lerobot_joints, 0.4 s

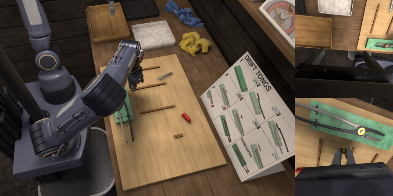R joints -8 41 39 99 -42 70 -135, 398 8 100, 0 0 -100, -37 93 0, 13. L joints 5 1 -1 83 -20 93 -8, 378 361 288, 0 0 -100, 0 -100 0, 110. Torso joints 429. Base. Camera 295 -640 927, 15 56 -81, 97 -25 1
{"right_j1.pos": -8.2, "right_j2.pos": 40.8, "right_j3.pos": 39.5, "right_j4.pos": 99.2, "right_j5.pos": -42.2, "right_j6.pos": 69.8, "right_j7.pos": -135.2, "right_grip.pos": 12, "left_j1.pos": 5.1, "left_j2.pos": 1.3, "left_j3.pos": -1.3, "left_j4.pos": 83.4, "left_j5.pos": -19.9, "left_j6.pos": 92.7, "left_j7.pos": -7.8, "left_grip.pos": 100, "t1.pos": 429.5, "forward.pos": 0.0, "left.pos": 0.0, "turn_left.pos": 0.0}

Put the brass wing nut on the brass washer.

{"right_j1.pos": -9.2, "right_j2.pos": 43.5, "right_j3.pos": 47.6, "right_j4.pos": 105.1, "right_j5.pos": -46.3, "right_j6.pos": 69.7, "right_j7.pos": -158.9, "right_grip.pos": 0, "left_j1.pos": 5.1, "left_j2.pos": 1.4, "left_j3.pos": -1.3, "left_j4.pos": 83.4, "left_j5.pos": -19.9, "left_j6.pos": 92.7, "left_j7.pos": -7.8, "left_grip.pos": 100, "t1.pos": 429.5, "forward.pos": 0.0, "left.pos": 0.1, "turn_left.pos": 0.0}
